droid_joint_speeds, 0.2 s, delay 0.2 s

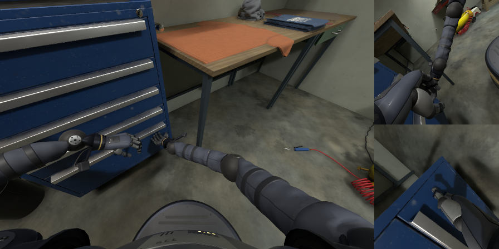R joints 46 -7 -85 47 -24 -17 -101, 631 200 385, 72 67 20, 17 12 -98, 0, tips 64 96 80, 24 80 104, 5 83 111, -13 77 104, -32 99 105. L joints 33 80 -56 118 -71 35 129, 412 248 487, 9 -18 -98, -41 89 -20, 29, tips 15 -25 124, 21 -69 125, 4 -69 125, -12 -69 122, -27 -72 109. Torso joints 299. Base. Head 0 49. Camera 128 0 1008, 66 0 -75, 0 -100 0

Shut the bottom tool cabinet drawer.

[0.01, -0.07, 0.03, -0.13, -0.03, 0.06, 0.02, 1.00, 0.000, 0.000, 0.000, 0.000, 0.000, 0.000, 0.000, 0.000, 0.000, 0.000, 0.000, 0.000, 0.000, 0.000, 0.000, 0.00, 0.00, 0.00, 0.00, 0.00, 0.00, 0.00, 0.70, 0.000, 0.000, 0.000, 0.000, 0.000, 0.000, 0.000, 0.000, 0.000, 0.000, 0.000, 0.000, 0.000, 0.000, 0.000, 0.000, 0.000, 0.000, 0.00, 0.00, 0.00]
